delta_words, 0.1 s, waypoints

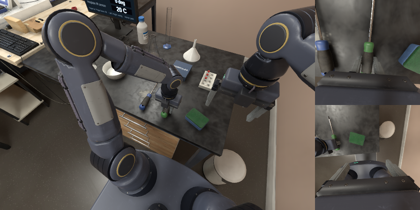R 211 339 211, 0 100 0, 89 0 -45, 110. L 48 577 357, 0 100 0, 90 0 -44, 33. Camera 593, 0 83 55, 100 0 0

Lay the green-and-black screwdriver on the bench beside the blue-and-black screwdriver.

R left 1 down 1 L right 1 ccw 1 close 33
